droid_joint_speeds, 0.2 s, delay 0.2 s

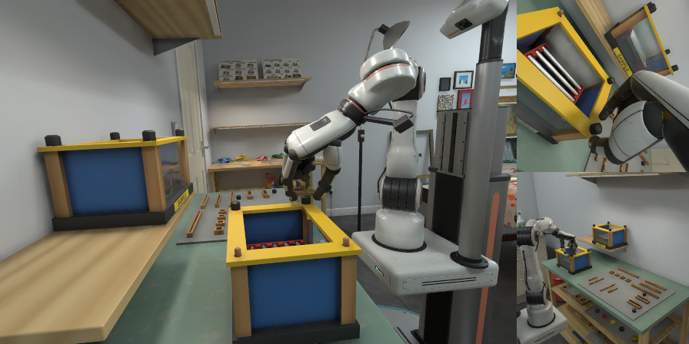R joints -51 -9 108 -70 86 30, 452 242 180, 5 -35 -94, 100 1 5, 19, tips 21 38 176, 22 95 178, 9 62 105, -14 57 94, -30 56 84. Torso joints 356. Base. Camera 599 813 342, -7 -98 -18, -100 8 -5

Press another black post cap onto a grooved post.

[0.27, -0.29, 0.24, 0.58, -0.58, 0.14, 0.86, 0.000, 0.000, 0.000, 0.000, 0.000, 0.000, 0.000, 0.000, 0.000, 0.000, 0.000, 0.000, 0.000, 0.000, 0.000, 0.000, 0.000, 0.000, 0.00]
